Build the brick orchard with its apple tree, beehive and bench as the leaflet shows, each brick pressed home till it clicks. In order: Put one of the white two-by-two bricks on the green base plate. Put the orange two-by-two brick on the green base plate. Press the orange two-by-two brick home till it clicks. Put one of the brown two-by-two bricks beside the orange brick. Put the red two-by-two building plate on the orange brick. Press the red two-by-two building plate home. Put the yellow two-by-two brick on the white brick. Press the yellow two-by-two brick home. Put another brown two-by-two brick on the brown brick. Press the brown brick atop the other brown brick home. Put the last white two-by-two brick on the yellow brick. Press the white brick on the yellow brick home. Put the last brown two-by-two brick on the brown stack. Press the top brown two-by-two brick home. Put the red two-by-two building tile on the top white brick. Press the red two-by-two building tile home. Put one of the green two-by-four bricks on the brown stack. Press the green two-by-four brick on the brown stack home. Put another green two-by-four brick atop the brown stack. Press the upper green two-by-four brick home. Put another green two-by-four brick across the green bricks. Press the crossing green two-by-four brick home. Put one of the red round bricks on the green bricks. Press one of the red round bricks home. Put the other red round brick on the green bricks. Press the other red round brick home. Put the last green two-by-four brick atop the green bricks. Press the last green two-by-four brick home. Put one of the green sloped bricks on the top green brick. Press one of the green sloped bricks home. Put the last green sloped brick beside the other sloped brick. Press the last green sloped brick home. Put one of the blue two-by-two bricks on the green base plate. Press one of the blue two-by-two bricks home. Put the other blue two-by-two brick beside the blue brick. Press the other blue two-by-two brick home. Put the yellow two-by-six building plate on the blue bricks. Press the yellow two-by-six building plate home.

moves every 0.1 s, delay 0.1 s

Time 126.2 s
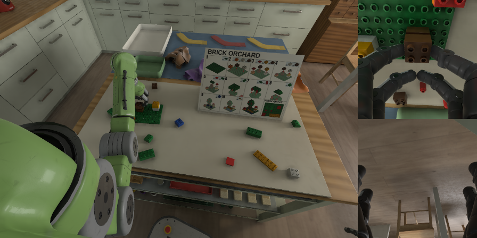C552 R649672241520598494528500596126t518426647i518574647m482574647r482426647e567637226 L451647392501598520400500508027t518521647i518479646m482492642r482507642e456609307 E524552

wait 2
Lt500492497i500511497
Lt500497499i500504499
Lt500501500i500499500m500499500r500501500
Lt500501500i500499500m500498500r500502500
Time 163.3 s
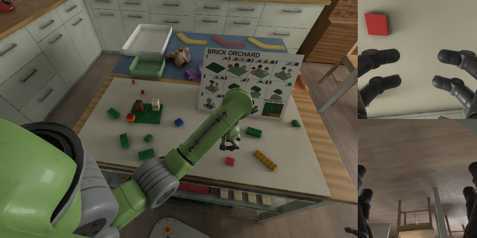C552 R649671241520598494528500596126t518426647i518574647m482574647r482426647e566636226 L546647329500600504406498533040t519530632i518474630m482474630r482526629e488608282 E524552

L529513480496503500500t500497498i500501500m500501500r500499500
L516510489t500499499i500495501m500496501r500504501
L506505495499501499500i500497501r500503501
hold
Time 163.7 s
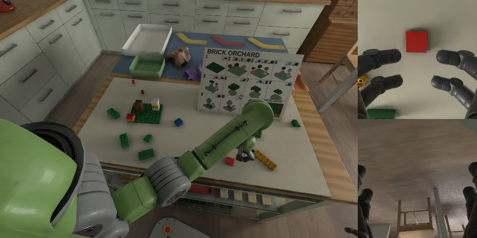C552 R649671241520598494528500596126t518426647i518574647m482574647r482426647e566636226 L555652323499600500407499536041t518529630i518472630m482473630r482528630e493608282 E524552

hold
hold
L499500500
hold
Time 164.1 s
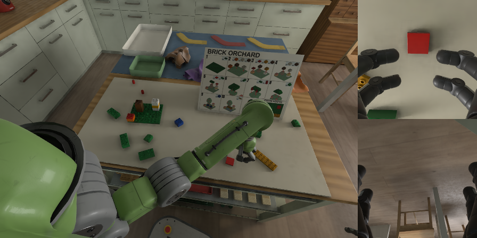C552 R649671241520598495528500596126t518426647i518574647m482574647r482426647e566636226 L555652323499600500407499536042t518529630i518471631m482472630r482529630e493608283 E524552

L499502500
L498507499500500499500
L497513499
L497518500
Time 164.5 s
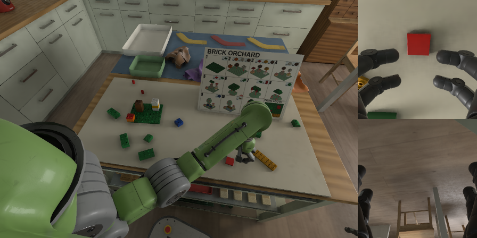C552 R649671241520598495528500596126t518426647i518574647m482574647r482426647e566636226 L555655323500600500407500536042t518529630i518471631m482472630r482529630e492610282 E524552

L498517500
L499512499
L499506499
L499502500
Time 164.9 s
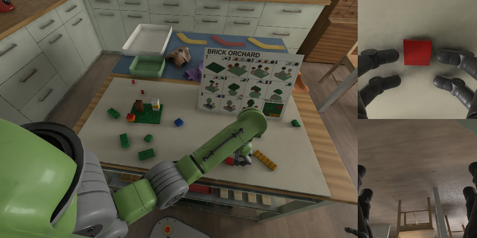C552 R649671241520598494528500596126t518426647i518574647m482574647r482426647e566636226 L555660323500600500407500536042t518529630i518471631m482472630r482529630e491613282 E524552

L499500500
hold
Lt500496500i500503500m500502500r500497500
Lt500490500i500508500m500508500r500492500
Lt500488500i500512500m500512500r500488500
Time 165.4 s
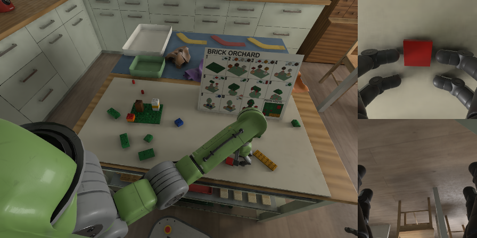C552 R649671241520598495528500596126t518426647i518574647m482574647r482426647e566636226 L555661323500600500407500536035t518525630i518474630m482474630r482526630e491613282 E524552

Lt500496500i500505500m500505500r500495500
Lt500503499i500501499m500499499r500500499
hold
Lt500499499i500503498m500500499r500499499
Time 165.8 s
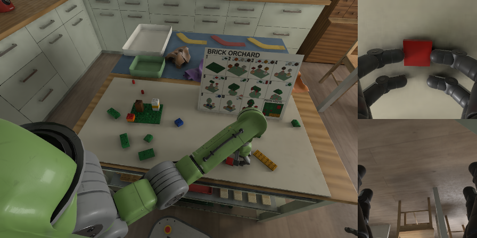C552 R649671241520598495528500596126t518426647i518574647m482574647r482426647e566636226 L555661323500600500407500536030t518523630i518478630m482478630r482521630e491613282 E524552

Lt500498500i500503499m500502500
hold
Lr500499500
Lt500498500i500503500m500501500
hold
Lm500501500r500499500
L498500500
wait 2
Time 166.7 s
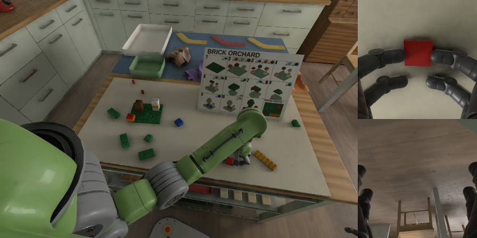C552 R649671241520598495528500596126t518426647i518574647m482574647r482426647e566636226 L555661323500600500407500536028t518522631i518479630m482481629r482519629e491613282 E524552

hold
L498496500
L497491501i500502499r500501500
L493483507m500499500
L486478515500499500500t500498500i500502500m500500501r500500501
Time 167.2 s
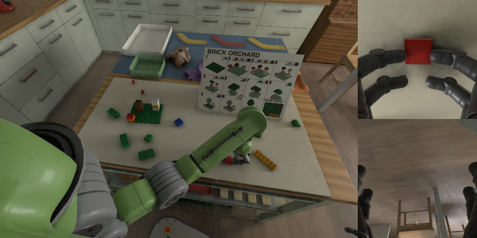C552 R649671241520598494528500596126t518426647i518574647m482574647r482426647e566636226 L554658323500600500407500536026t518521631i518480630m482481629r482519629e491612282 E524552

L474477528500497500500
L463479538500496500500m500501500
L456482545500496500500t500499499
L453484547499496500500e488493520
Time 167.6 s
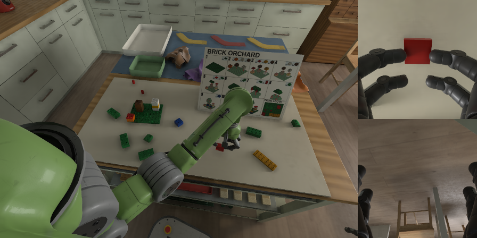C552 R649671241520598495528500596126t518426647i518574647m482574647r482426647e566636226 L540648339501600500405501531026t518521631i518479631m482481630r482519630e486607288 E524552

L452485546500496500500e488493521
Re500500500 L451485545500495500500e487487520
L449485543500495501500
L447486542500495501500
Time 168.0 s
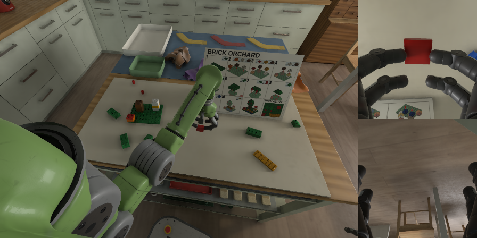C552 R649672241520598495528500596126t518426647i518574647m482574647r482426647e566636226 L522643356501600498403502526026t518521631i518480631m482481630r482519630e482604294 E524552

L446487540500495500500
L445487538501495500500
Re500501500 L444489537501494501500e483484522
L443491537500494501500
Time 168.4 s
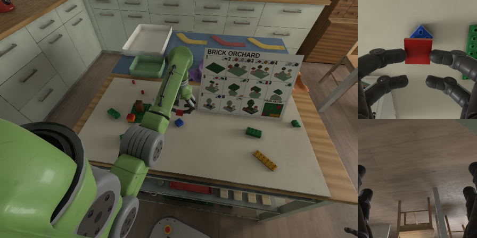C552 R649672241520598495528500596126t518426647i518574647m482574647r482426647e566636226 L500638373502600498402502518026t518521631i518479631m482481630r482519630e476599303 E524552

L445494538500494500500
L449499538501495500500
L458506534501495500500
L469512528501496501500
